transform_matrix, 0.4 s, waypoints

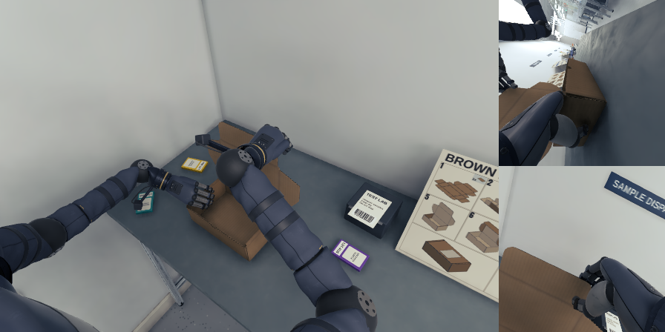R 640 2 1130, 49 16 -86, 87 -19 46, 19, tips 15 27 124, 21 63 125, 4 59 125, -12 59 122, -27 60 109. L 585 213 876, 52 -37 -77, 30 92 -24, 4, tips 14 -40 122, 22 -58 123, 5 -59 124, -12 -61 122, -28 -64 110. Base. Camera 112 -276 1655, 61 39 -69, 47 -88 -9
right matrix: 0.089 0.869 0.486 0.640 0.969 -0.189 0.160 0.002 0.232 0.457 -0.859 1.130; gripper: 0.019; thumb: 0.015 0.027 0.124; index: 0.021 0.063 0.125; middle: 0.004 0.059 0.125; ring: -0.012 0.059 0.122; little: -0.027 0.060 0.109
left matrix: -0.800 0.297 0.522 0.585 0.102 0.924 -0.369 0.213 -0.592 -0.242 -0.769 0.876; gripper: 0.004; thumb: 0.014 -0.040 0.122; index: 0.022 -0.058 0.123; middle: 0.005 -0.059 0.124; ring: -0.012 -0.061 0.122; little: -0.028 -0.064 0.110
base: 0.000 0.000 0.000

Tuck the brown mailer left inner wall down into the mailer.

right matrix: 0.027 0.696 0.717 0.633 0.981 -0.155 0.114 0.005 0.190 0.701 -0.687 1.118; gripper: 0.008; thumb: 0.015 0.033 0.124; index: 0.021 0.062 0.125; middle: 0.004 0.051 0.125; ring: -0.012 0.051 0.122; little: -0.027 0.053 0.109
left matrix: -0.792 0.299 0.533 0.585 0.098 0.923 -0.373 0.212 -0.603 -0.243 -0.760 0.866; gripper: 0.000; thumb: 0.021 -0.071 0.105; index: 0.021 -0.046 0.118; middle: 0.005 -0.052 0.121; ring: -0.012 -0.057 0.120; little: -0.028 -0.060 0.109
